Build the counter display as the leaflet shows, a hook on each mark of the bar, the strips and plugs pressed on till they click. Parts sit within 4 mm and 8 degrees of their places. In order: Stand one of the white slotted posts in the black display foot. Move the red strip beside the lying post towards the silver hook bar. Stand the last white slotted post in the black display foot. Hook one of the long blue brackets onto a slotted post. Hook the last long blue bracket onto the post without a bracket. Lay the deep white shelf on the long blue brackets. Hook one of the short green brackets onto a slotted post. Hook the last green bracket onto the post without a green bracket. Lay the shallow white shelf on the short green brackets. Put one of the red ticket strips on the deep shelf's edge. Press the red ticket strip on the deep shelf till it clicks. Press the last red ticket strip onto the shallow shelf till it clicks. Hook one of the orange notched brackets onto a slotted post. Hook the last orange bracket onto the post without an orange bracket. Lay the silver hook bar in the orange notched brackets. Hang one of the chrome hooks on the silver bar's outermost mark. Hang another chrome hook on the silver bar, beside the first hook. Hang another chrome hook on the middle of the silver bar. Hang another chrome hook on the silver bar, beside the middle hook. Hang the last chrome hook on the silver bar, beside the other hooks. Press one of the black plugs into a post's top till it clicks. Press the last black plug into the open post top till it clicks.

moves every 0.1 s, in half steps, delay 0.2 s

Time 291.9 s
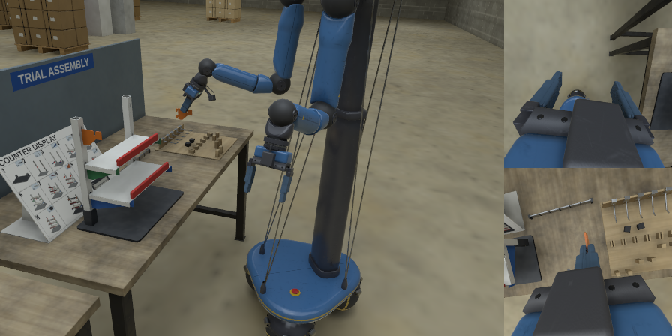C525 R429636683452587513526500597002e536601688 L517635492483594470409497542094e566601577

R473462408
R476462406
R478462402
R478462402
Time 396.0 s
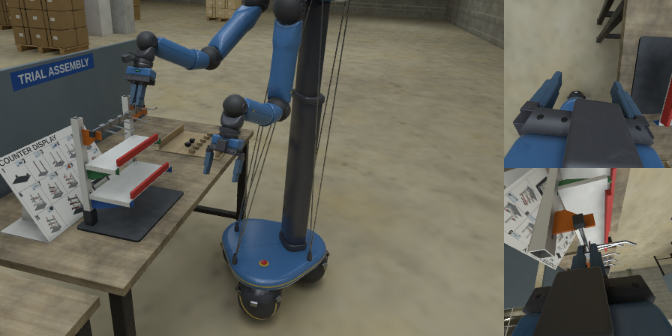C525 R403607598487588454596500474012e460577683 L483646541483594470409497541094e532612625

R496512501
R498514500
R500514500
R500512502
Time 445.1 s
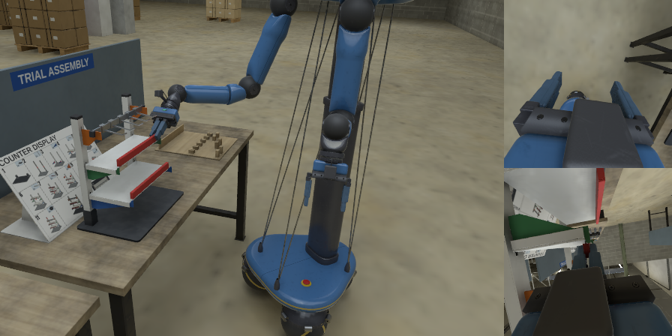C525 R418636596476549416596502474010e504605680 L561646499492594466401497517094e586612594

hold
hold
R500498500500500500520
hold
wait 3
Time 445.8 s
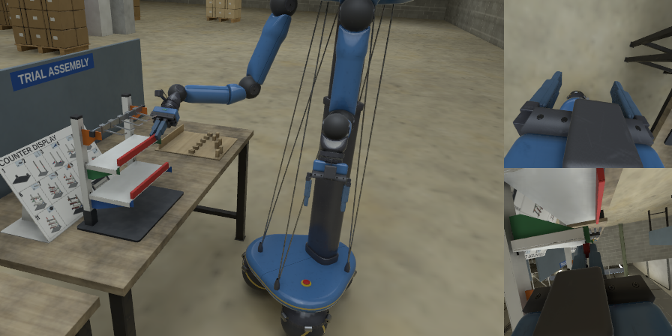C525 R418636596476549416596502474010e504605680 L561646499492594466401497517094e586612594

hold
hold
hold
R506490519
R513478538
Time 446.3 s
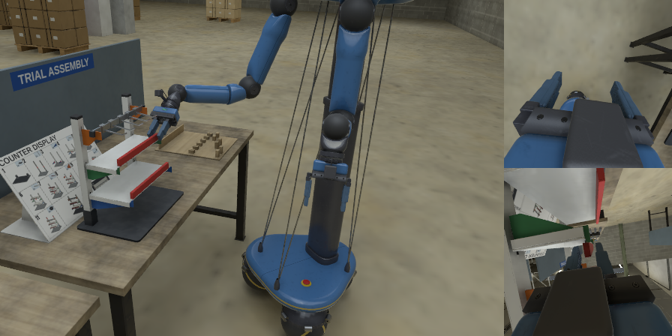C525 R418636596476549416596502474030e504605680 L561646499492594466401497517094e586612594

R518462551
R519446555504498502500
R523444539511488507500
R524452515519480510500
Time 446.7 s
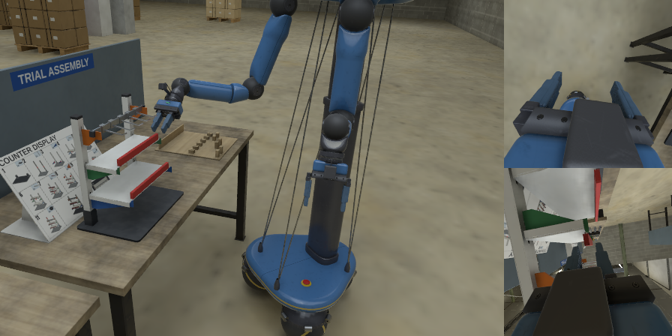C525 R421629604476550417596502474030e507607684 L561646499492594466401497517094e586612594

R520460499523478513500
R517466490524478515500
R518466484524478515500
R516466482524476515500
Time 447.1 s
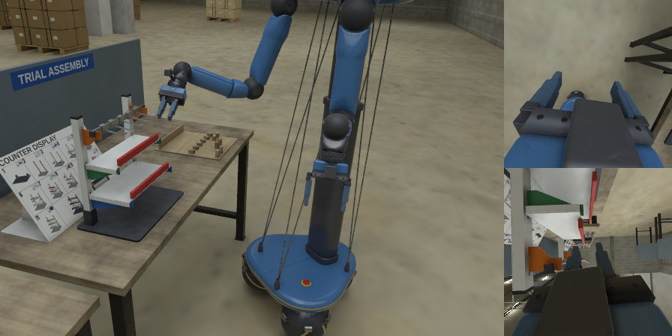C525 R426618607483561423598516490030e506607683 L561646499492594466401497517094e586612594

R515468480524476515500
R513472477524478515500
R511472473524478515500
R512472471525478513500
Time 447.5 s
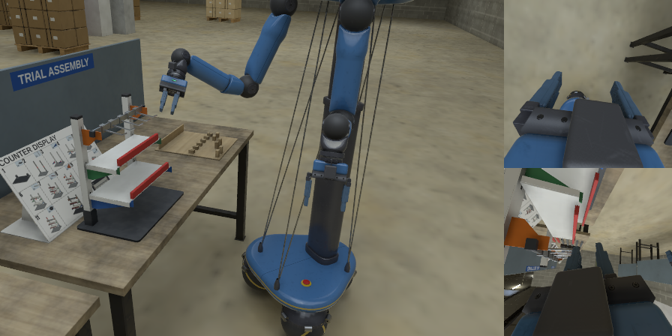C525 R429612604487571431596526509030e502604678 L561646499492594466401497517094e586612594

R508472469525478513500
R506474467524476515500
R507476465522476515500
R507478465522478515500
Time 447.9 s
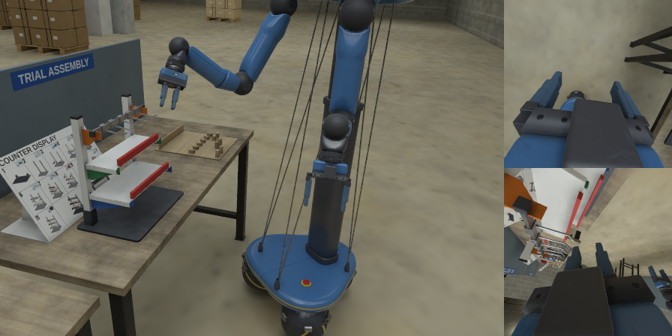C525 R431606597489582443589533530030e495599670 L561646499492594466401497517094e586612594

R505480462524478515500
R503480460524478515500
R503478460524478515500
R505478460522478515500
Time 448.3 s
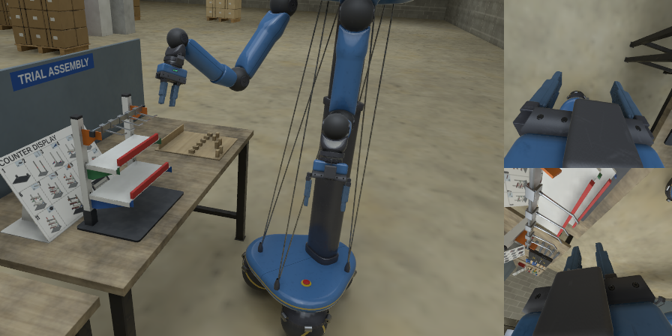C525 R432602589488589457578535551030e491592659 L561646499492594466401497517094e586612594

R505478460522478517500
R505480462524478517500
R505478464524478515500
R507478465522478515500
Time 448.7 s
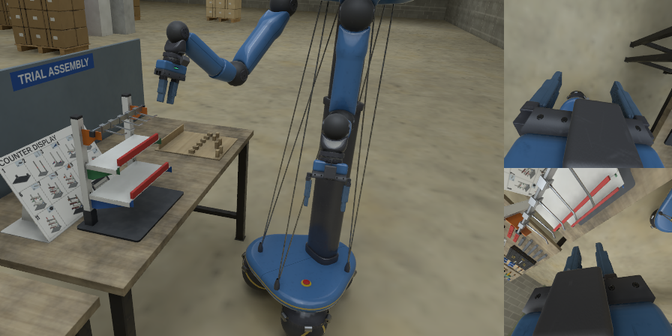C525 R433597579482595473562532572030e490582645 L561646499492594466401497517094e586612594

R505480464522478515500
R504480466524478517500
R506478469524478517500
R510476469522478515500
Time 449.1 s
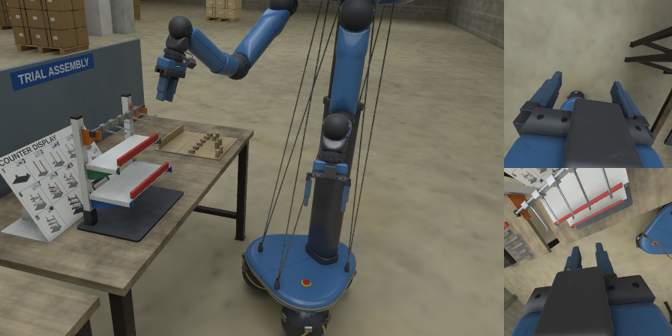C525 R434593572476596485547525585030e490576638 L561646499492594466401497517094e586612594

R509476473522478515500
R511476475522478517500
R513474477522478517500
R513474479522478515500
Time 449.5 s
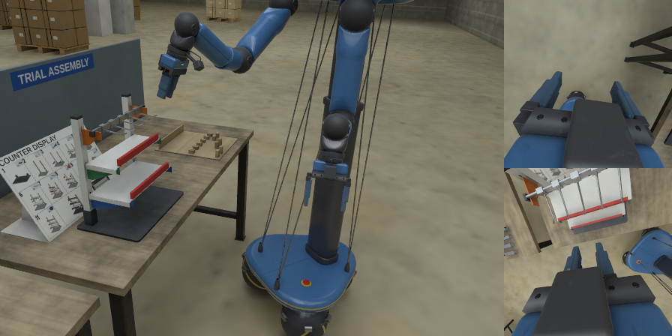C525 R435588566466594497529514595030e493568629 L561646499492594466401497517094e586612594

R510478485519482512500
R509484493513488510500
R504492497507494505500
hold
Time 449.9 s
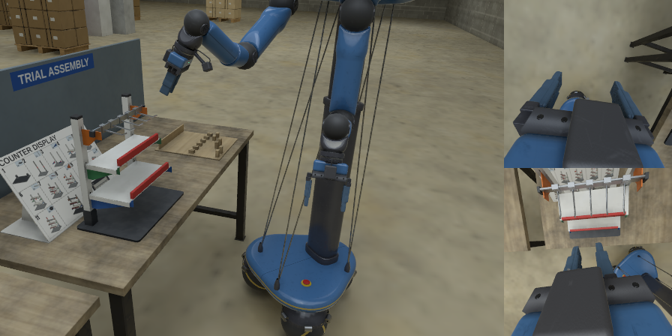C525 R438583562456590505514501599030e497563624 L561646499492594466401497517094e586612594

R500500502
hold
hold
hold
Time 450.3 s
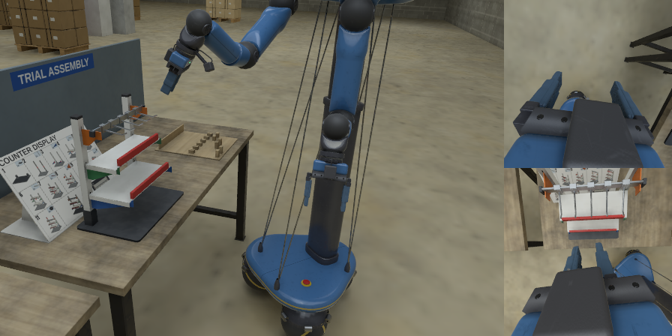C525 R438582562455589506512499599030e498562623 L561646499492594466401497517094e586612594

hold
hold
hold
hold
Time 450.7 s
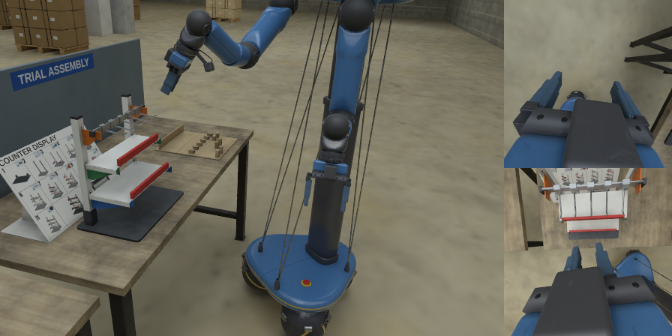C525 R438582562455589506512499599030e498562623 L561646499492594466401497517094e586612594

hold
hold
hold
hold
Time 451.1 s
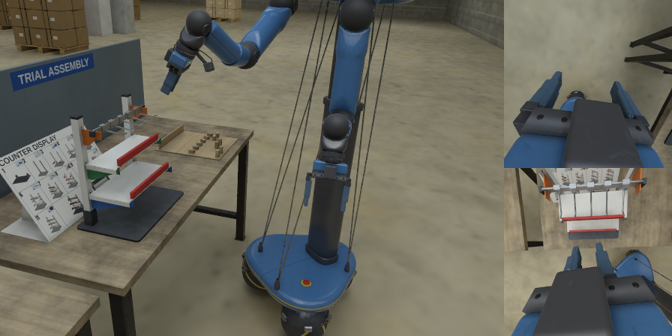C525 R438582562455589506512499599030e498562623 L561646499492594466401497517094e586612594

done
